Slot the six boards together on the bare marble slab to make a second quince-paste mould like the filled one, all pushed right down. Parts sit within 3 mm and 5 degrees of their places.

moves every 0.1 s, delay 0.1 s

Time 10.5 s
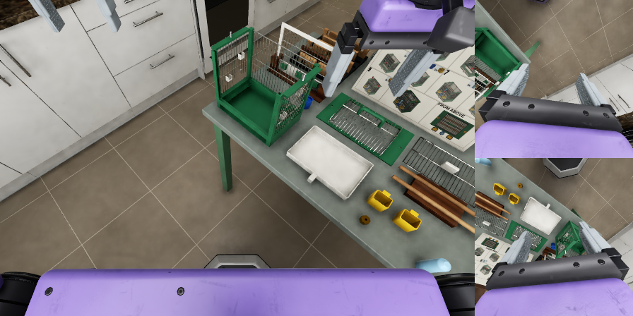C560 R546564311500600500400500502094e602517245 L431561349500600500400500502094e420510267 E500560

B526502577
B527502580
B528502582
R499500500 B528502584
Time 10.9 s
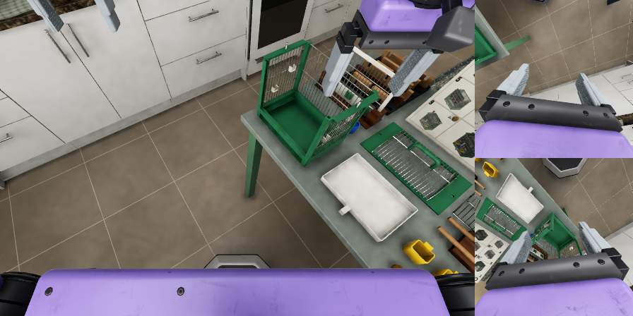C560 R546564311500600500400500502094e603517244 L430561349500600500400500502094e420510267 E500560

B529502584
B528502583
B527502581
B526502577
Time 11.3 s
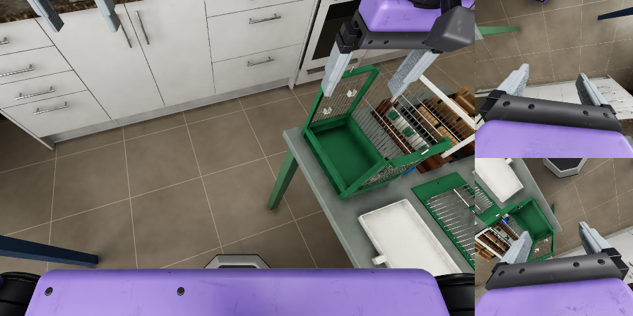C560 R546564311500600500400500502094e602517244 L430561349500600500400500502094e420510267 E500560

B524502571
B522502564
B519502556
L501500499 B517501548
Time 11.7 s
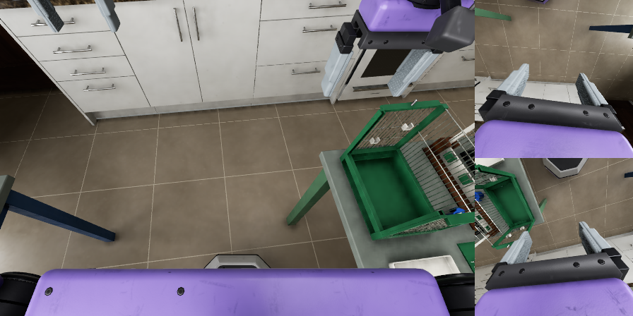C560 R546564311500600500400500502094e602517245 L430561349500600500400500502094e420510266 E500560

R501500499 B513501538
B510501529
R502500498 L501499499 B507501519
B504501509
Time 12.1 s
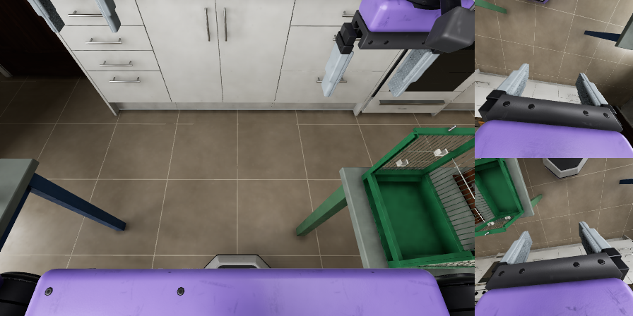C560 R546564311500600500400500502094e602517247 L431561349500600500400500502094e419510266 E500560

L502499500 B504501502
B509501500
B518501499
B526501498
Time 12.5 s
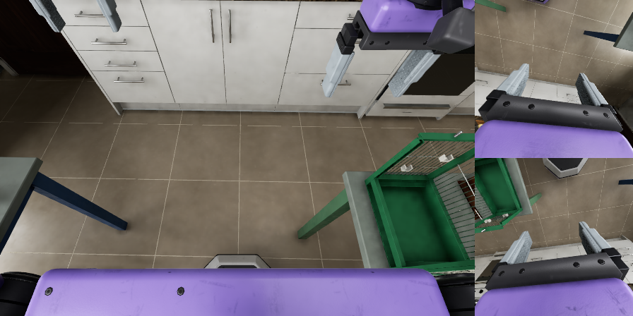C560 R546564311500600501400500501094e602517248 L431560350500600500400500502094e419510267 E500560

B534500496
B542500495
R501500501 B549500496
B554500498
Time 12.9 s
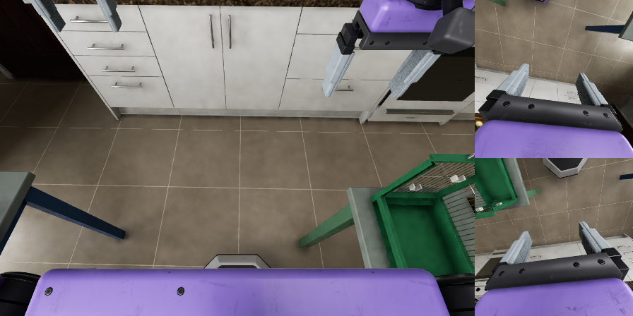C560 R546564311500600500400500502094e602517246 L431561350500600500400500502094e419510264 E500560

B559500497
B565500497
B569500497
B572500498
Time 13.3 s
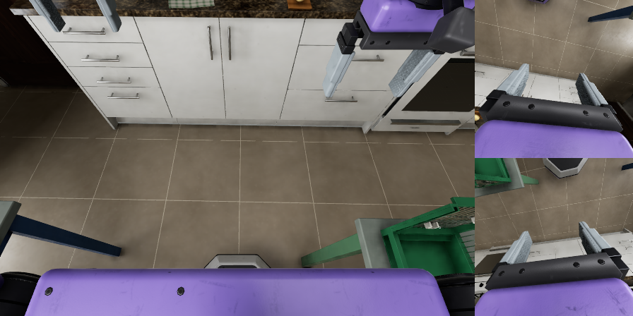C560 R546564311500600500400500502094e602517245 L431561350500600500400500502094e419510263 E500560

B573499498
B575499497
B575499498
B575500500
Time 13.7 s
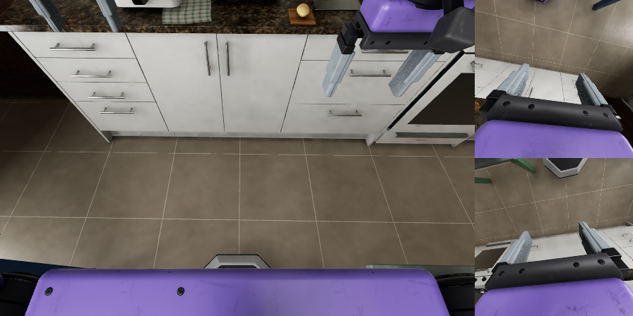C560 R546564310500600500400500502094e602517244 L431561350500600500400500502094e419510263 E500560

B573500500
B571500500
B567500499
B563500500
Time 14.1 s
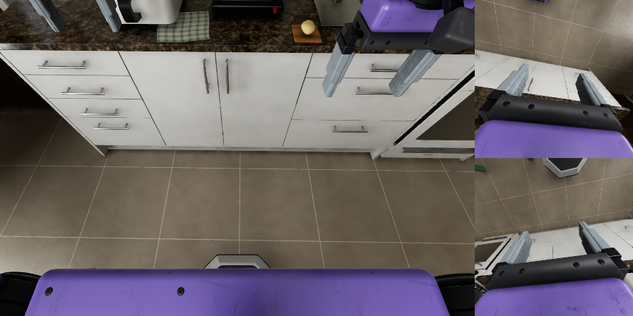C560 R546564310500600500400500502094e602517244 L431561349500600500400500502094e419510262 E500560

B558500500
B552500500
B546500500
B539500500
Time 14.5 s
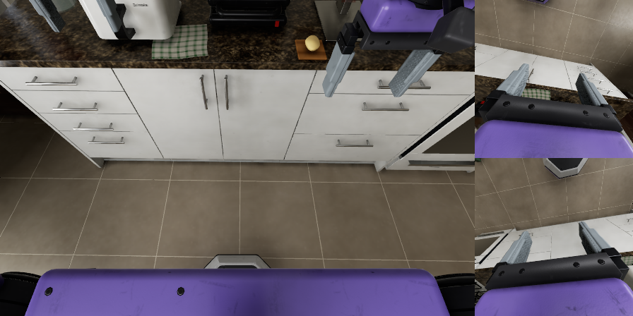C560 R546564310500600500400500502094e602517245 L431561349500600500400500502094e419510263 E500560

B531500500
B523500500
B516500500
hold
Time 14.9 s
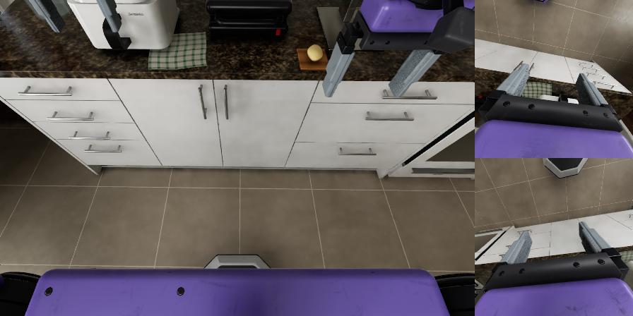C560 R546564310500600500400500502094e602517247 L431561349500600500400500502094e419510265 E500560

B503500499
B502500496
B505500491
B508499486
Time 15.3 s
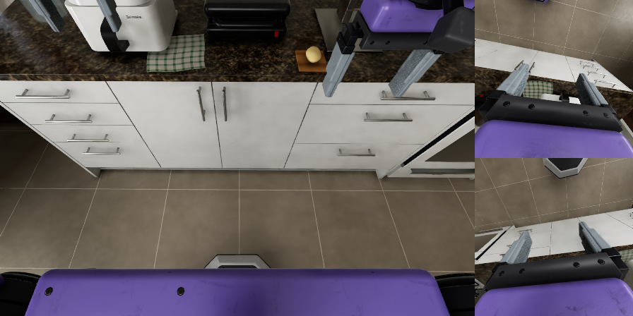C560 R546564310500600500400500501094e602517249 L431561350500600500400500502094e419510267 E500560

B511499481
B514499476
L501500501 B516499472
B519499467
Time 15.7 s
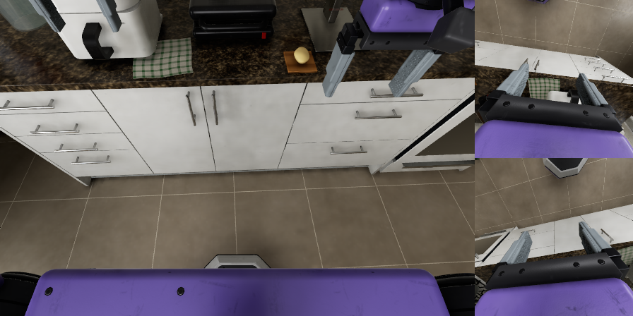C560 R546564310500600500400500502094e602517248 L431561349500600500400500502094e419510265 E500560

R501500500 B521499463
B523499458
B525498454
R501500500 L501500500 B528498450
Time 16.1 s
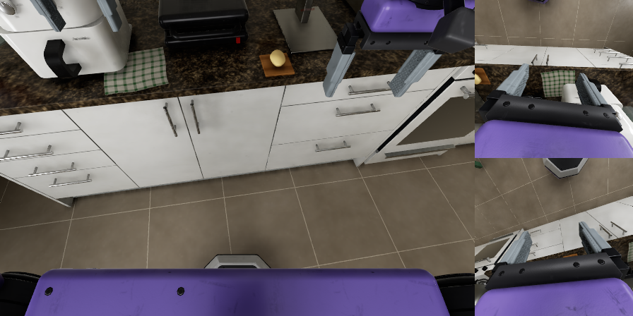C560 R546564310500600500400500502094e602517249 L431561350500600500400500502094e418510264 E500560

B531498448
B532498445
L501500501 B534498440
B536497436
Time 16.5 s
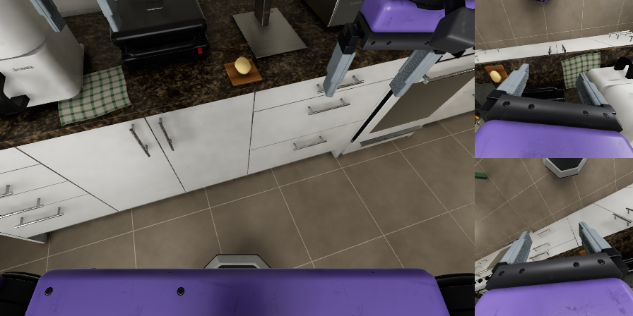C560 R547564310500600500400500502094e602517248 L431561350500600500400500502094e418510263 E500560

B538497432
B540497430
B541497428
R501500500 B543497425
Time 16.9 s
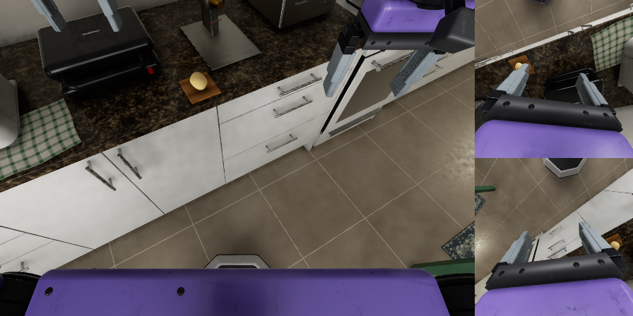C560 R546564310500600500400500502094e601517248 L431561350500600500400500502094e418510262 E500560

B544496422
B545496419
L502500501 B546496417
B548496417
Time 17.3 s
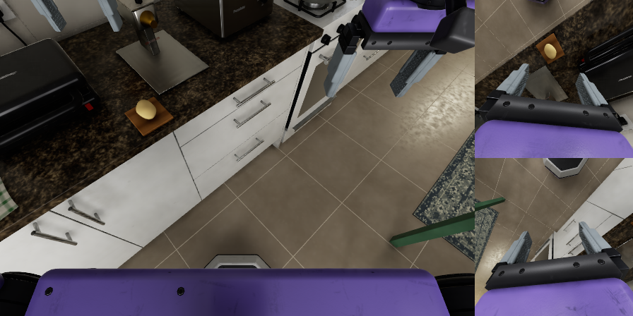C560 R547564310500600500400500502094e602517248 L431561350500600500400500502094e418510262 E500560

B549496415
B549495412
B549495411
B550495411
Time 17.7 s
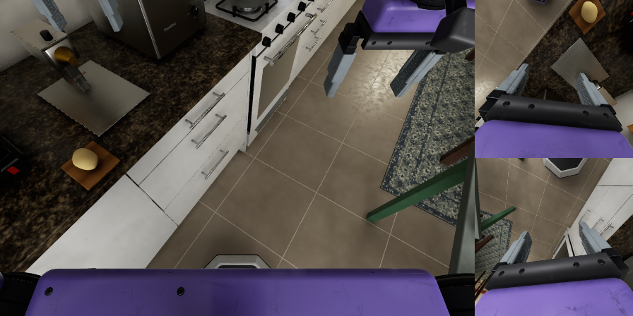C560 R547564310500600500400500502094e602517249 L432561350500600500400500502094e418510261 E500560

B551495412
B551495410
B550495411
B550495411
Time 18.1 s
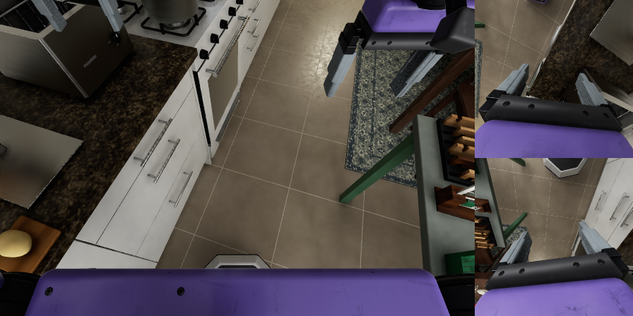C560 R547564310500600500400500502094e602517248 L432561350500600500400500502094e418510261 E500560

B550495412
B550495413
B550495414
B549495415
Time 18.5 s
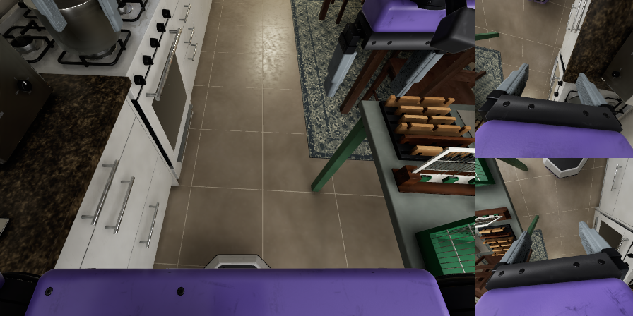C560 R547564310500600500400500502094e601517248 L431561350500600500400500502094e418510262 E500560

B548496417
B547496420
B547496421
B545496422
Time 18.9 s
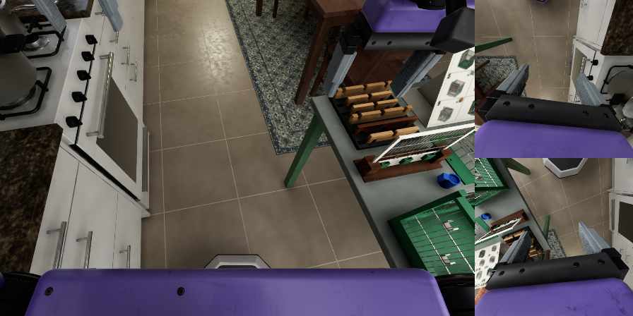C560 R547564310500600500400500502094e601517248 L431561350500600500400500502094e418510262 E500560

B544496425
B542497428
B541497431
B540497433
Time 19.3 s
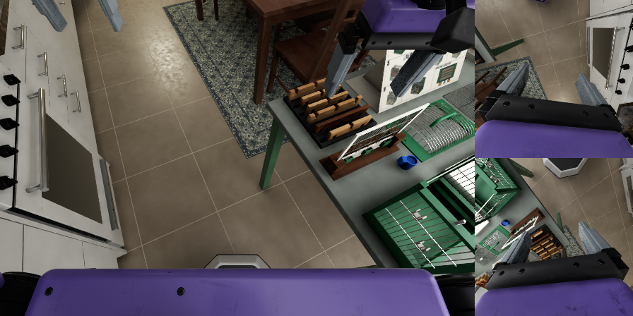C560 R547564310500600500400500502094e601517248 L431561350500600500400500502094e418510262 E500560

B538497435
L500500499 B536498440
B534498444
B533498447
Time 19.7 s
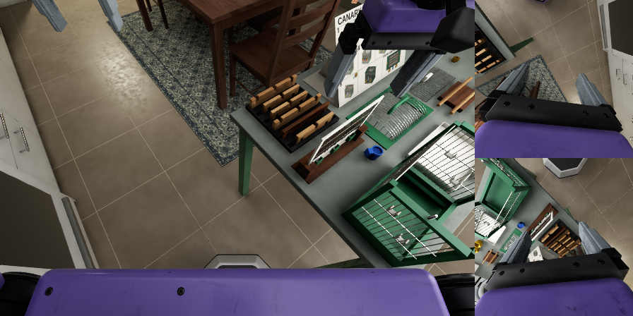C560 R547564310500600500400500502094e602517248 L431561350500600500400500502094e418510263 E500560

B530498449
R500500500 B528499454
B526499458
B524499461
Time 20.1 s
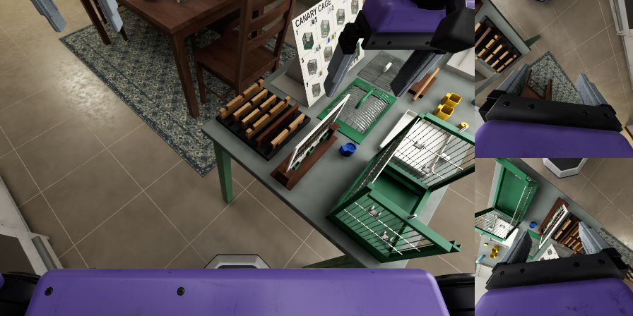C560 R547564310500600500400500502094e602517248 L431561350500600500400500502094e418510264 E500560

L499499499 B521499464
B519499469
B517499472
R499500499 B514500476
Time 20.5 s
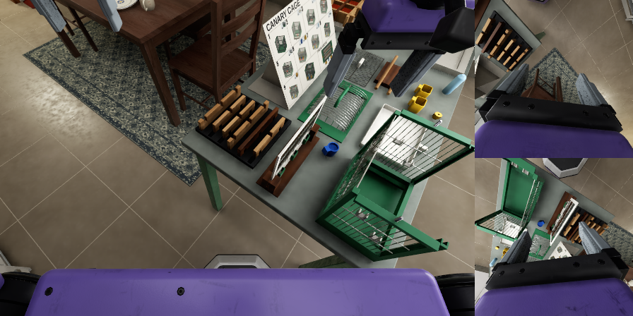C560 R547564310500600500400500502094e602517248 L431561350500600500400500502094e419510265 E500560

B511500480
L499500499 B509500484
R499499499 B507500487
L499500499 B504500491
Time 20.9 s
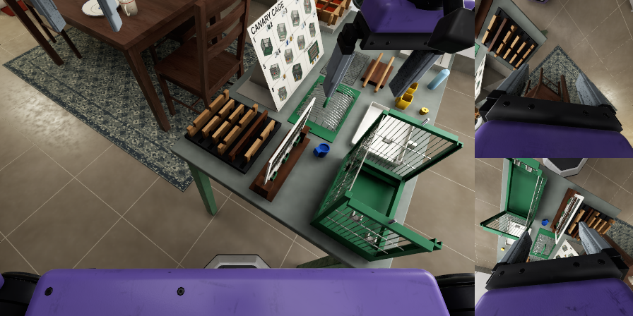C560 R546564310500600500400500502094e602517248 L431561350500600500400500502094e419510266 E500560

hold
hold
hold
hold
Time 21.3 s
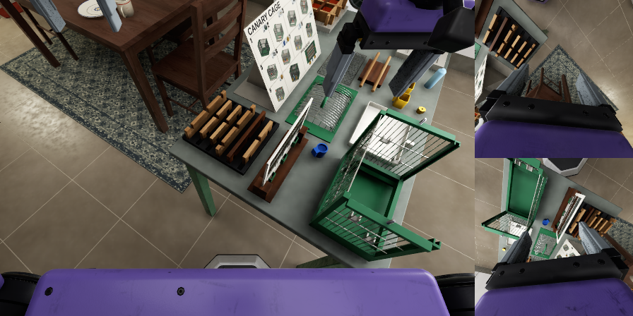C560 R546564311500600500400500502094e602517248 L431561350500600500400500502094e419510266 E500560

hold
hold
hold
hold
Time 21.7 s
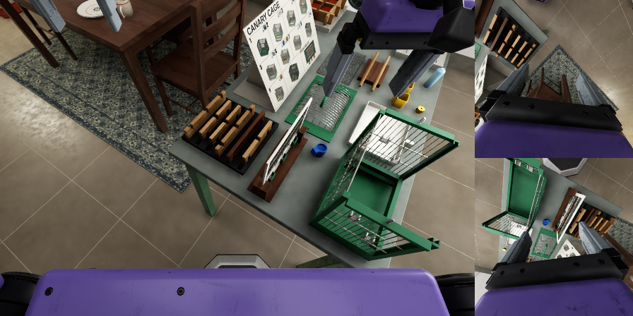C560 R546564310500600500400500502094e602517248 L431561350500600500400500502094e419510266 E500560

R499500500500500500497
R496503503500502500500e500502507
R490508508500504500490e499504516
R481515516500507500500e495506528
R473521523500510500490e488506536
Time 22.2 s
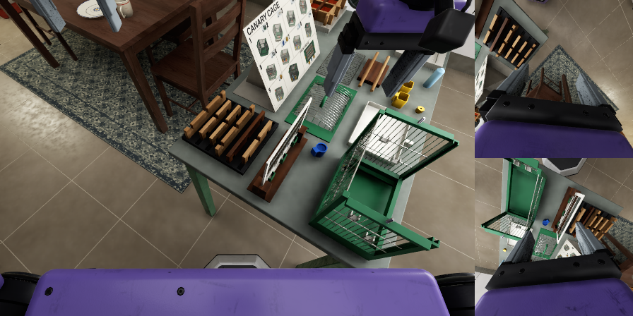C560 R545565312500600500400500504082e602518251 L431561350500600500400500502094e419510267 E500560

R466527528500513500500e479503538
R462530531500514500490e470499537
R460531532501515500500e464498534
R460531533501515501489e461499533
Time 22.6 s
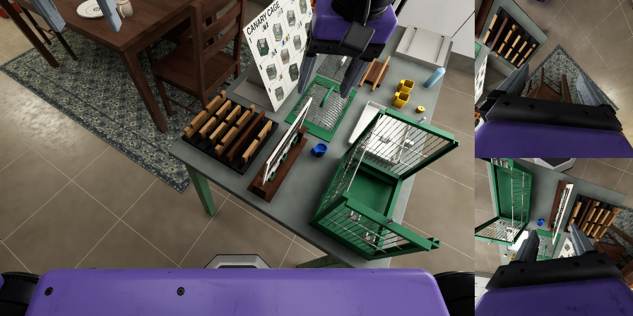C560 R534574321501600499402501518062e595518264 L431561350500600500400500502094e419510266 E500560

R461531533501516501500e460503532
R461531533501516501488e458506531
R461533532501516501500e458509530
R462535531501516500491e458513528
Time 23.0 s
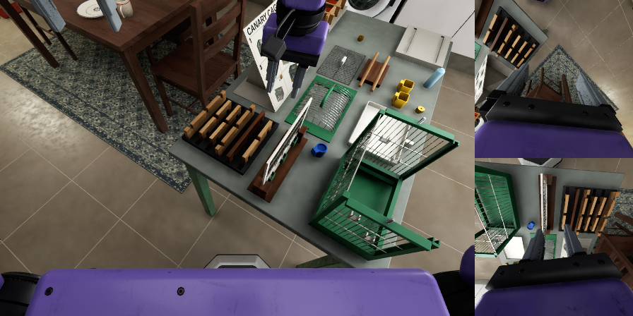C560 R520585333500600499407501537039e580519276 L431561350500600500400500502094e419510266 E500560

R465538529501515500500
R468542527501514500500
R472547524502509501500
R475550521
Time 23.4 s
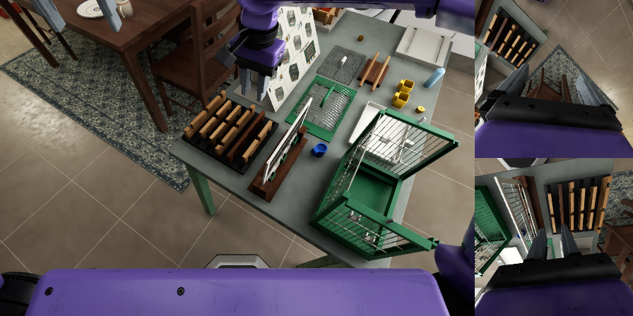C560 R507599344501600499416501554030e565525287 L431561350500600500400500502094e419510266 E500560

R480553517e478530522
R483555514e481533521
R487556512
R489554510
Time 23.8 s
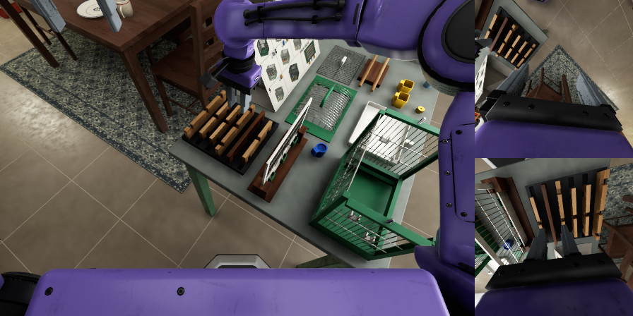C560 R499618351500600499418501557030e555536295 L431561350500600500400500502094e419510266 E500560

R491544508
R493534506
R496522504
R498514502
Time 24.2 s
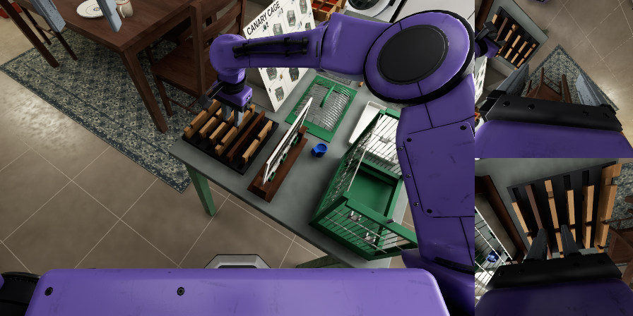C560 R496635354500600500418500557030e549546300 L431561350500600500400500502094e419510266 E500560

R500507501
R501504500500500500500
hold
hold
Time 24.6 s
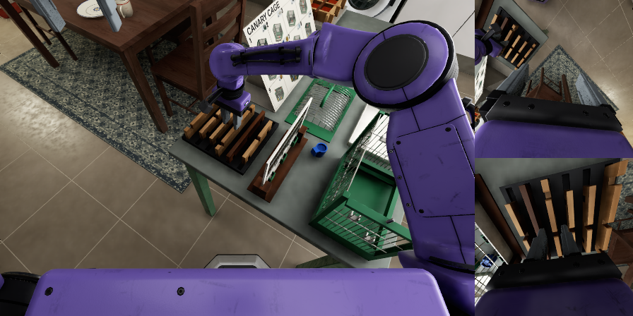C560 R495639355500600500418500557030e548548300 L431561350500600500400500502094e419510266 E500560

hold
R500506500
R500514499e499508503
R500524499e499515505
R499529499
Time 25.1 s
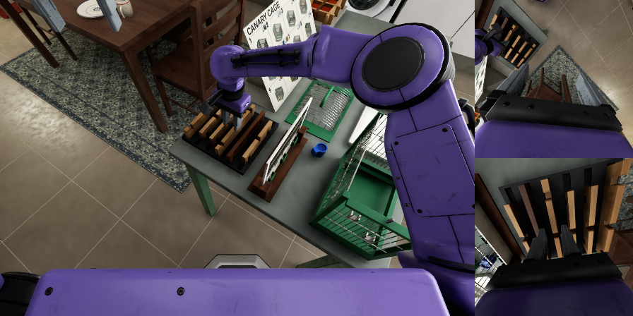C560 R495641355500600500418500557030e548549301 L431561350500600500400500502094e419510267 E500560

R500528499
R500522499
R500512500
hold
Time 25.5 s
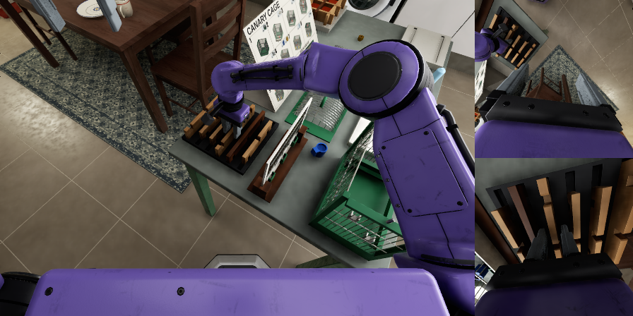C560 R495651354500600500418500557030e547555302 L431561350500600500400500502094e419510266 E500560

R500501500
R500500500500500500470
hold
hold
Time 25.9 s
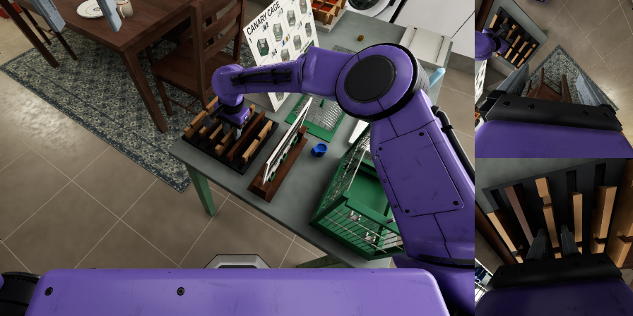C560 R495652354500600500418500557030e547556303 L431561350500600500400500502094e419510266 E500560

hold
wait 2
R500493500
R500484500
R500473500
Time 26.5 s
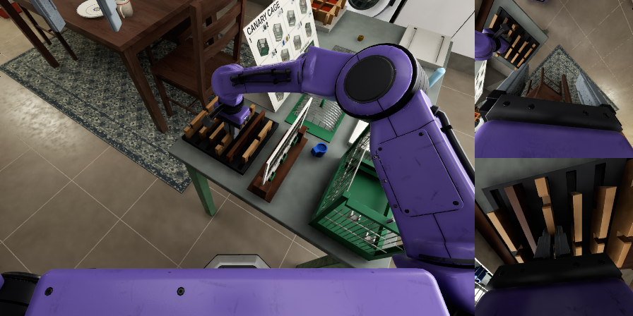C560 R495652354500600500418500557011e547555302 L431561350500600500400500502094e419510266 E500560

R500464499
R500454499e509476493
R500445500e510475492
R500440500
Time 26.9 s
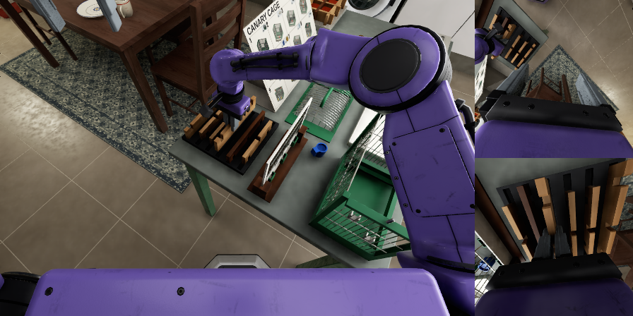C560 R495640354500600500418500557011e548548300 L431561350500600500400500502094e419510266 E500560

R501438500 L501501500500500500497
R500438499 L504506502500502500500
R501437499 L508514505500504500491
R503437499e505479488 L516527510500507500500
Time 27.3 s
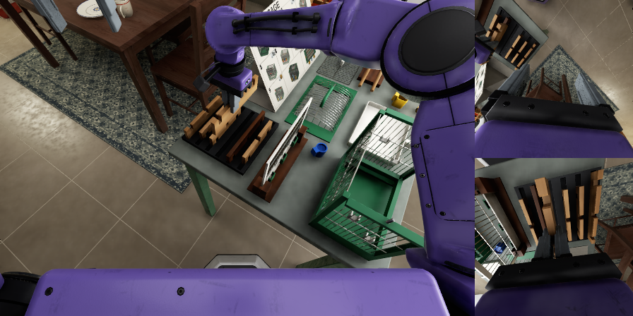C560 R495618354500600500418500557011e551538296 L431561350500600500400500502091e419510267 E500560

R507439497e509480488 L523538514500510500490
R517444492e517477485 L528548517500513500500
R528451485e526474481 L531551518500514500490
R540463478500501500500e538473477 L532553518501514500500
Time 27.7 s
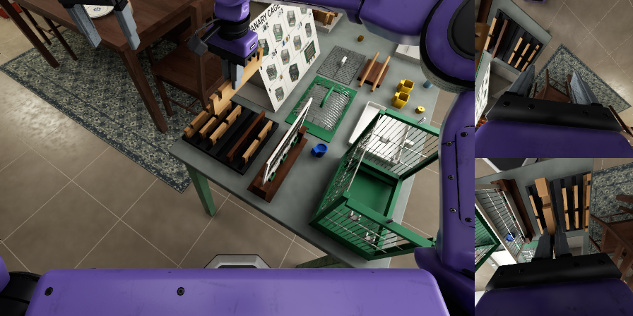C560 R497596353500600500418500557011e554530291 L439574354500600500401500514072e421513272 E500560

R548474473499502500500e546475474 L533553519501514500491
R553485471499502500500e551480473 L533553519501514500500
R555491470499502499500e551485471 L532554520500514499489
R556496470e551490469 L532554520501515499500
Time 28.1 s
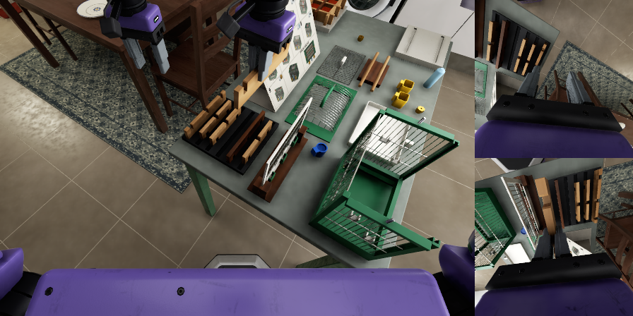C560 R513585344499600501419499558011e570520282 L450593361499600500405499531053e426520283 E500560

R555496470499502499500e549494467 L531554519501515499488
R555496470e549499466 L528551517501516500500
R555495469499502500500e547503465 L525550515501516500500
R553496471e545508465 L521551513501511500500
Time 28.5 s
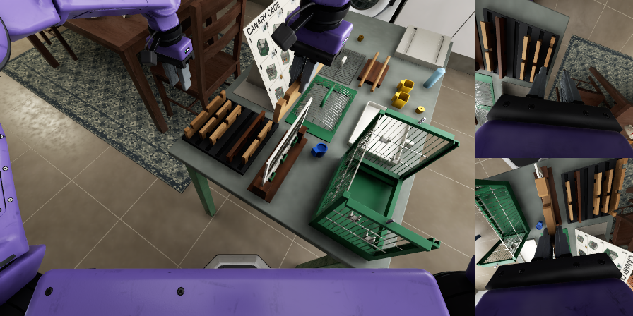C560 R533583332500600501420499560011e588518269 L462613368500600499412500548030e432531294 E500560

R548496473499501499500e545517472 L517553511
R537497479499501499500e538522482 L512548507
R525498486e529522491 L506539505
R514500493e515513496 L502526502
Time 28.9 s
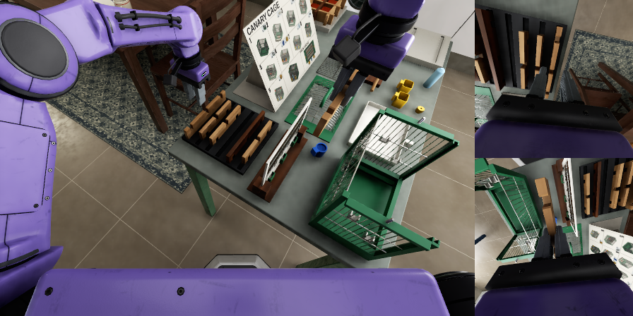C560 R550582323499600501421499561011e605523258 L468631372499600499418500557030e437543301 E500560

Re506506500 L500515501
L499507500
L499504500
R500499500
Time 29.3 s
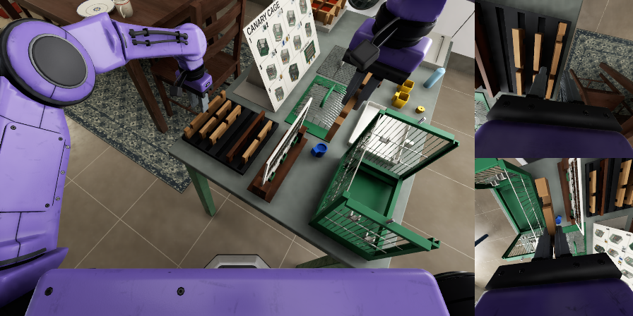C560 R553582321500600500421500562011e609527257 L469639372500600500418500557030e439547303 E500560

hold
hold
hold
L500506500500501500500
